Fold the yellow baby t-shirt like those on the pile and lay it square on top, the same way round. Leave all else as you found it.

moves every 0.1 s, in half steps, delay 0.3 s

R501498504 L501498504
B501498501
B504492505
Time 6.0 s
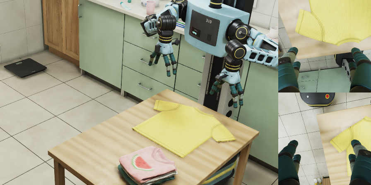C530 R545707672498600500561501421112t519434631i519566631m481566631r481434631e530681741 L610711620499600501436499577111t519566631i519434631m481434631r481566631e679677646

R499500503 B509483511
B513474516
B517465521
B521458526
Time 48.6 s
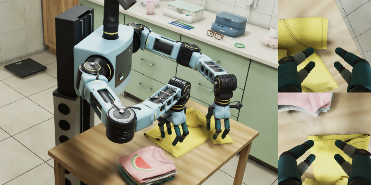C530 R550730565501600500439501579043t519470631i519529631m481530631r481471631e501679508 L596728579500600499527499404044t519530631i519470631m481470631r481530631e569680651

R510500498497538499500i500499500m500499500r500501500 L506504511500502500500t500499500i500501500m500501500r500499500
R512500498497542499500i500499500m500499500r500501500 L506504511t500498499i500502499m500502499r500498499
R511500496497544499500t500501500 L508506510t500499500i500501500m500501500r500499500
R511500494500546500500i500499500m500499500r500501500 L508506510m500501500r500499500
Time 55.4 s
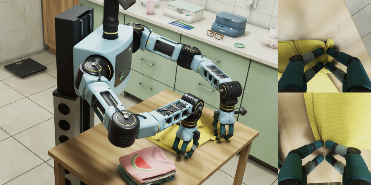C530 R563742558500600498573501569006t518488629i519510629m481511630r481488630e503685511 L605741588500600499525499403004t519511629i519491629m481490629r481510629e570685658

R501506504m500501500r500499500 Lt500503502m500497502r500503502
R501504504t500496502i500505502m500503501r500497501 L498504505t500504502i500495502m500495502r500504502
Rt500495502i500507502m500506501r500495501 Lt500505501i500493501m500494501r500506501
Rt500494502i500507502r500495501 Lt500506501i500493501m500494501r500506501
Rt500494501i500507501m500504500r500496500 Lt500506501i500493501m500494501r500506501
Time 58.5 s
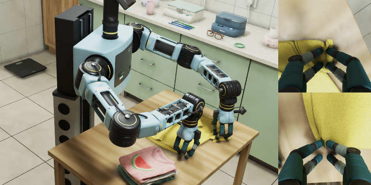C530 R564742559500600498573501569006t519488630i519511630m481513631r481487631e504685511 L605740590500600499525499403007t519512630i519489630m481489630r481511630e571685659

Rt500509496i500486493m500484493r500515493 L499506503t500487494i500520490m500519490r500480490
R501504502t500506498i500490496m500492497r500508497 Lt500491496i500515493m500516492r500484492
R501504504t500504499i500494498m500496498r500505498 L498504505i500513494m500514493r500486493
Rt500508497i500488495m500490495r500510495 Lt500486494i500521489m500522488r500478488
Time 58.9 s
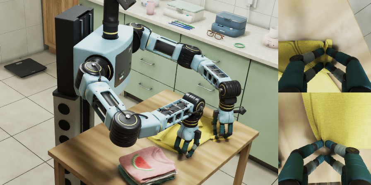C530 R564742559500600498573501569000t519491629i519508629m481505629r481494629e504685511 L605741590500600499525499403000t519509629i519493628m481492629r481508629e571685660

R501504504t500510496i500485493m500486493r500514493 Lt500484492i500524486m500525485r500475485
R501504504m500487493 L499506504
R501504504 L498506507
R501504504t500517491i500475485m500477486r500523486 Lt500477486i500532476m500533476r500466475
R501504504t500525484i500465473m500467474r500534474 Lt500476485i500534474m500535473r500465473
R501504504t500526484i500464472m500466473r500534473 Li500534473r500464472
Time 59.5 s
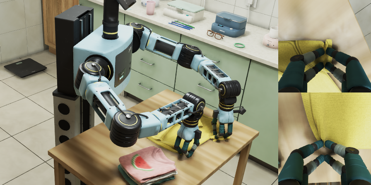C530 R565742559500600498573501569000t518491629i519507629m481505629r481494629e505685512 L604741590500600499525499403000t519509629i519494628m481492629r481508629e571685660

R501504504
R501504504
Ri500464472 Lm500536472
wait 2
Rm500467472
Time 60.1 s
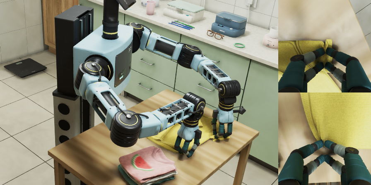C530 R565742560500600498573501569000t518491629i519507629m481504628r481495628e505685512 L604741591500600499525499403000t519509629i519494628m481492629r481507629e571685661

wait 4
R501502502 L500500506500496500500
R501498502499502498500 L500494506500494500500
R499494503496502495500 L498488507500492500500
R497490503495502493500 L498480505500490500500
R495486504495500493500 L493476505500488500500
R493484505495502493500 L492472507500486500500
R493480505493502492500 L488472509497482499500
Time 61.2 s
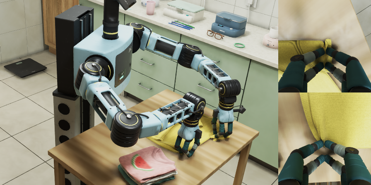C530 R565742560501600497573501568000t518491629i519507629m481504628r481495628e505685512 L605740591500600499528499404000t519509629i519494628m481492629r481507629e572685662

R492480507490502491500 L488474513495478498500
R490478512487500488500 L485474516492474495500
R488480515486500486500 L482474521488470491500
R487480516486500484500 L479474525485470488500
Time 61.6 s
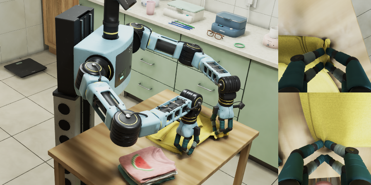C530 R564739560506600494574500567000t518491629i519507629m481504628r481495628e504684511 L603735592501600498536498407000t519509629i519494628m481492629r481507629e573684665

R485482516486500484500 L478476527485470488500t500475484
R483484517486500486500 L477480530486472490500
R483486517489500487500 L476484528488474491500
R486490514492500490500 L477488525489478493500
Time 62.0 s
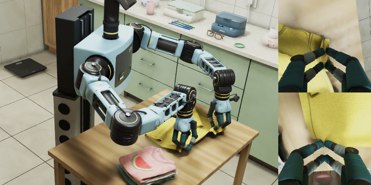C530 R563735562515598485574499567000t518491629i519507629m481504628r481495628e505683511 L600730596509599491553488416000t519509629i519494628m481492629r481507629e574684675

R490490512493500492500 L480490520492484495500
hold
hold
L496498501500498500500
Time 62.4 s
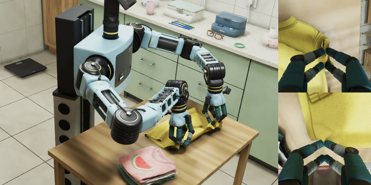C530 R561734564522596480574498567000t518491629i519507629m481504628r481495628e505683511 L597728600515598486562480424000t519509629i519494628m481493629r481507629e575685683

hold
L498498501
hold
hold
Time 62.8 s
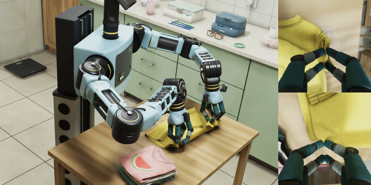C530 R560733565523595478574498567000t518491629i519507629m481504628r481495628e506682512 L596727601516598485564478427000t519509629i519494628m481493629r481507629e575685684

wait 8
R498498501499500498500i500464471
hold
hold
hold
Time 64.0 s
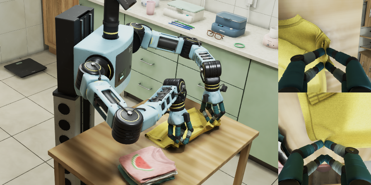C530 R560733565523595478574498567000t518491629i519507629m481504628r481495628e506682512 L596727601516598485564478427000t519509629i519494628m481493629r481507629e575685684

hold
hold
hold
hold
hold
hold
hold
hold
hold
hold
hold
hold
Rt500526484
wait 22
R497500503497500499500 L495500504499496498500
R494500507497500497500 L491500505497492497500
R491500510495500493500 L486502509495488493500
R489500510493500492500 L485500512493486492500
R487502511492500490500 L484502514492482490500
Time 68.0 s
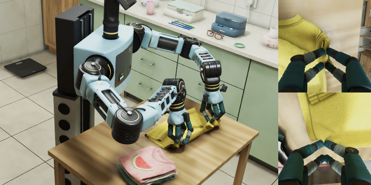C530 R560733565524594477574498567000t518492629i519507629m481504628r481495628e506682512 L596727601517597485565478427000t519509629i519494628m481493629r481507629e575685684

R485502512490500491500 L482502515490480489500
R484500514490500489500 L479504518489476487500
R482500515487500488500 L477502519489476487500
R482500515486500486500 L478504521488474485500
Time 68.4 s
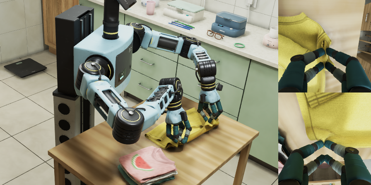C530 R559733566528592474574497568000t518492629i519507629m481504628r481495628e507683512 L594728603523596483570472434000t519509629i519494628m481493629r481507629e574686688

R484502514486500486500 L478504521488472485500
R486502514489500487500 L478508521488474485500
R487504516489500487500 L478510521490476484500
R486506514490500489500e521498516 L479514518490478484500
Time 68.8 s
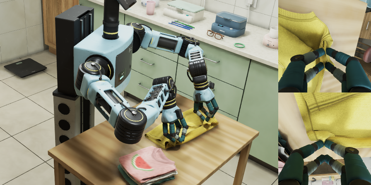C530 R556734568535588467573496568000t518492629i519507629m481504628r481495628e509684514 L591728606533592481576461447000t519509629i519494628m481493629r481507629e573688693

R486508514490500489500e523492517 L480516516490478484500
R485506512491500488500e521488516 L482518515490478484500
R487506511492500490500e521488516 L483518513491480486500
R490506508493500492500e518490515 L485516512491484486500
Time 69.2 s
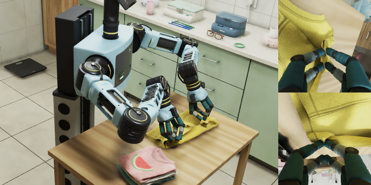C530 R554734570541583462573495568000t518492629i519507629m481504628r481495628e513684517 L587730609545587480578451461000t519509629i519494628m481493629r481507629e572691696

R492508507493500494500e519490517 L487514511491486488500
R494506507493500494500e518488515 L488514509495488491500
R494506507496500495500e516486513 L490510508495490493500
R495504504 L493506505
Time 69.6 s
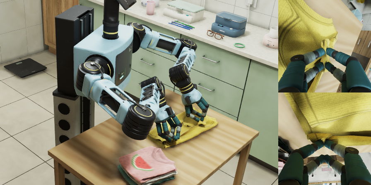C530 R553736572546578457573494569000t518492629i519507629m481504628r481495628e516682519 L585733612555582481577442474000t519509629i519494628m481493629r481507629e571694697

R496502501499500498500
L498500501499498498500
L497500499
hold
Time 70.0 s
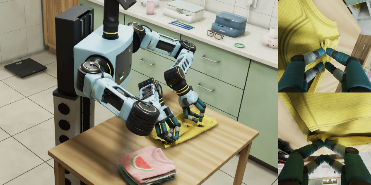C530 R552737573548576456572494569000t518492629i519507629m481504628r481495628e518681521 L584735613558579482577439479000t519509629i519494628m481493629r481507629e570695697

hold
hold
hold
hold
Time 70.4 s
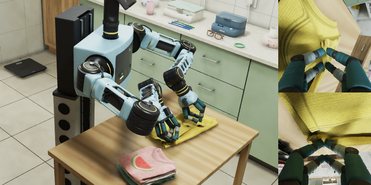C530 R552737573548576456572494569000t518492629i519507629m481504628r481495628e518681521 L584735613558579482576439479000t519509629i519494628m481493629r481507629e570695696

L500500500
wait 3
R499498496e499490498 L496498501
R502498493e499482496 L494500502
R503496490e499474498 L492498503
R503496490e497480497 L493500505
R503498490e497482497
R502498493e495490493 L495500504
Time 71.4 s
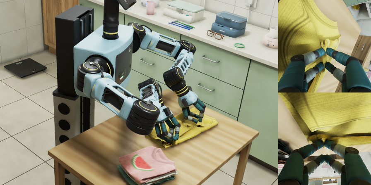C530 R553737572548576456572494569000t518492629i519507629m481504628r481495628e518678521 L583735613558579482576439479000t519509629i519494628m481493629r481507629e570695697

hold
R499498496t500525484i500465472m500467473 L497498503501502502500t500476485i500533474m500535473
Rt500519489i500472481m500475482r500526482 L497496503t500482490i500525483m500527482r500472482
R497498499t500503498i500493496m500495497r500505497 L497496503501500504500t500497498i500505497m500507496r500493496
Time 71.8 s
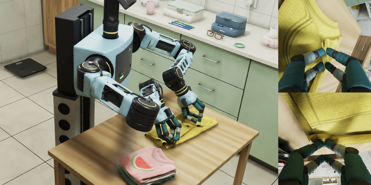C530 R553736570548576456572494569000t518492629i519507629m481504628r481495628e517676520 L583735613558579482576439479000t519509629i519494628m481493629r481507629e570696697

R498498501t500492501i500509501m500512502r500489502 L497494503500500506500t500508502i500490503m500491502r500508502
R498496501t500490502i500511502m500513503r500488503 L497492503500500506500t500511502i500486503m500488502r500512502
Rt500484502i500519502m500516502r500484502 L499490503502500506500t500516502i500480503m500482503r500518502
R499496503t500492501i500510501m500509501r500491501 L499490503502500506500t500507501i500490501m500490501r500510501
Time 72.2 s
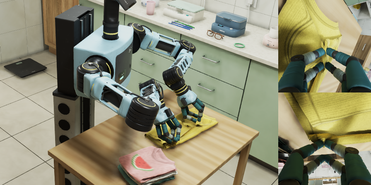C530 R553736570548576456572494569002t518490629i519508629m481507629r481493629e517676519 L583735614557580482578441479001t519510629i519493628m481491629r481508629e570695697

R498496501t500490500i500511500m500512500r500488500 L500488500502500506500t500509500i500489500m500489500r500511500
Rt500495500 L498488501502500506500i500494500m500494500r500506500
Ri500505500
Rm500503500r500497500
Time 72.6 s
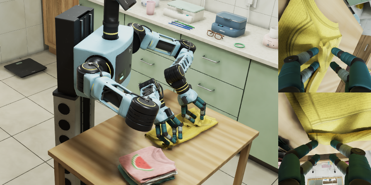C530 R553736570548576456572494569031t518476631i519523631m481522631r481478631e517676520 L583733614554583483580444478031t519524631i519477631m481476631r481524631e570695698

L498498501501500502500
R498498501
hold
hold
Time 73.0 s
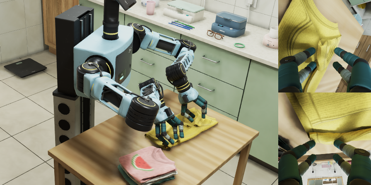C530 R553735570548576456572494569039t518473631i519527631m481528631r481472631e517676519 L583732614552584483581445478040t519528631i519472631m481472631r481528631e570694697

R500496500501500502500 L500498500502502506500t500501500i500498500m500498500r500502500
R500494500500498506500 L503498497505504513500t500503500i500497500m500497500r500503500
R501492497501496508500 L505500496508506516500i500497500m500497500r500503500
R501492496501494508500 L505500496509508518500t500503500i500496500m500496500r500504500
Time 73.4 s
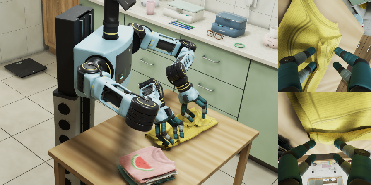C530 R553735570548576456572494569039t518473631i519528631m481528631r481472631e517676519 L583732614551584484581446477040t519529631i519472631m481472631r481528631e571694697

R501492496503494508500 L503500497509508518500
R501492496503492509500 L503500497508508521500t500503500i500497500m500497500r500503500
R501490497504492511500 L502500495508508521500
R501488497502490512500 L502500495509508520500t500503500i500497500m500497500r500503500
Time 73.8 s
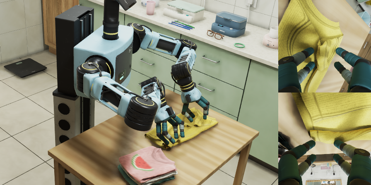C530 R553734569546578458571497571039t518473631i519528631m481528631r481472631e516674518 L584733613541590486585456471047t519532631i519468631m481468631r481532631e571693696

R501486497502490512500 L503502497509508518500
R501486497503490514500 L502500499509508518500t500503500i500496500m500496500r500504500
R503486497503490514500 L500500500507508519500
R503488497504488516500 L499502498507506519500t500502500i500497500m500497500r500503500
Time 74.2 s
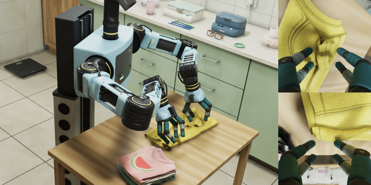C530 R554732569542582462567500574039t518473631i519528631m481528631r481472631e513673516 L584733612530595489588468465053t519535631i519466631m481466631r481534631e572692694

R503490497504488516500 L499502498507506519500
R501492496504488518500 L499502498508506516500t500501500
R499494498504486518500 L498504501505504515500
R499494498504482516500t500499500 L496506501505502513500
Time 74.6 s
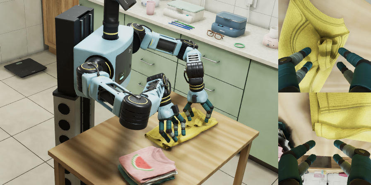C530 R554730569537586466561505579039t518473631i519528631m481528631r481472631e511671514 L584734612519598492590480461058t519537631i519463631m481463631r481537631e572692692

R500496500502474516500 L496510501504500511500
R498498501501468515500 L496512501503500509500
R498498501501464515500 L496512501505500509500
R497498499502464512500i500501500m500501500r500499500 L494512502503500509500
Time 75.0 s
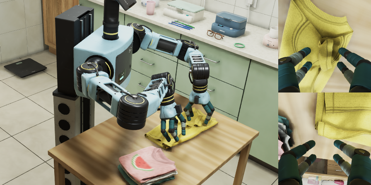C530 R554730568532590471553509585040t518472631i519528631m481528631r481472631e509670513 L584735612510599495590489458059t519538631i519462631m481462631r481538631e572692690

R497498499502462512500e482490492 L494510502504500511500
R498498501501462515500 L494508502503500509500
R498500501501462515500 L493504505503500508500
R500502500501462515500t500499500 L491502505
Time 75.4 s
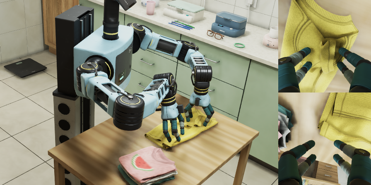C530 R554730568529593480529511595040t518472631i519528631m481528631r481472631e505669510 L584737612503600498591496458059t519538631i519462631m481462631r481538631e572693689

R499502498501462515500 L491498505
R497500499500462513500 L491496505
R496500499500462513500 L491496505
R496500499502464512500i500501500m500501500r500499500 L489496506
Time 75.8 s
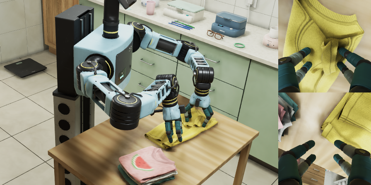C530 R554730568524596486506513599041t518471631i519528631m481529631r481471631e503668509 L582738613501600499591499458059t519538631i519462631m481462631r481538631e572692689

R498502501503464514500 L489496506
R498502501501466515500 L489494504
R497504503500466513500 L489492504
R497504503500466513500t500499500 L489490504
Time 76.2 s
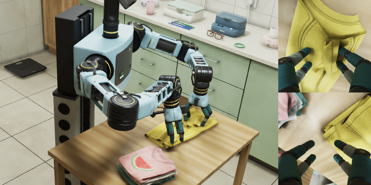C530 R553730568519598492484511598042t518471631i519529631m481529631r481471631e501668508 L581737614501600499591499458059t519538631i519462631m481462631r481538631e572692690

R497504503502468510500 L488490507
R496504501502468510500 L488490507
R496504501502470510500 L486490507
R496504501500472511500i500501500m500501500r500499500 L486492507
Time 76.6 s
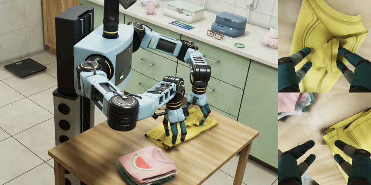C530 R553731568514599495466509594043t518470631i519529631m481529631r481471631e502669509 L579736614501600499591499458059t519538631i519462631m481462631r481538631e572692690

R496504501500474511500 L486494507
R495504504501476508500 L486496507
R494504502501478508500 L488494507
R496504501500480506500 L488494507
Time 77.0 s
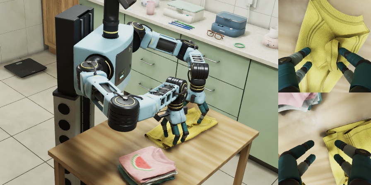C530 R552732568508600498450506587043t518470631i519530631m481530631r481470631e503669509 L577735615501600499591499458059t519538631i519462631m481462631r481538631e572692691

R496504501500482506500 L488494507
R497504503500484506500t500499500 L486496507
R497502503500486506500 L484498508
R499502503499488504500 L484498508
